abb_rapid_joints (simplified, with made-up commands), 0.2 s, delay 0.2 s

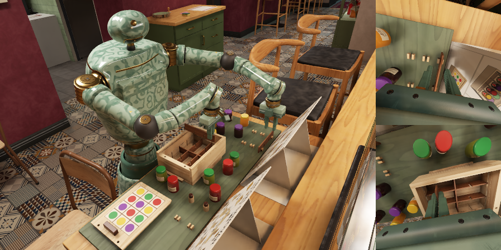R joints 84 2 -76 81 119 -126 -60, 478 42 139, -5 0 -100, 1 -100 0, 4. L joints 92 36 -94 54 118 -91 -47, 635 328 82, 3 -3 -100, 100 -4 3, 30. Torso joints 270. Base. Camera 1014 -724 813, -55 63 -55, 78 62 -7
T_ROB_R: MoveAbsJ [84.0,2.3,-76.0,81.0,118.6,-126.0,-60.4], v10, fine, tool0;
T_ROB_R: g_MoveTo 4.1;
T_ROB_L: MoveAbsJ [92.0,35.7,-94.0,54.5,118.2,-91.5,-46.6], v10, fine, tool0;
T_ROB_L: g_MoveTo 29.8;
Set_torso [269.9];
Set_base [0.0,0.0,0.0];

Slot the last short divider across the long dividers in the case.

T_ROB_R: g_MoveTo 0.1;
T_ROB_L: MoveAbsJ [90.9,31.6,-94.1,45.6,118.6,-93.0,-47.9], v200, fine, tool0;
Set_base [-0.1,-0.1,0.0];
